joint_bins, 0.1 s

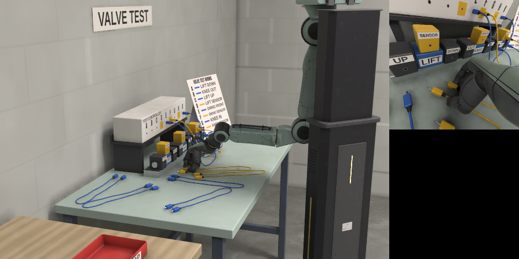R joints -56 -1 94 -24 -55 74, 412 419 -3, 1 42 -91, 100 -3 0, 4, tips 23 39 128, 24 72 130, 8 52 89, -13 48 80. Torso joints 733. Base. Camera -1643 1250 748, 89 -38 -24, -39 -92 -1

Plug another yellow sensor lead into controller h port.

128 128 128 128 128 128 2 128 129 129 128 128 128 128 128 128 128 128 128 128 128 128 128
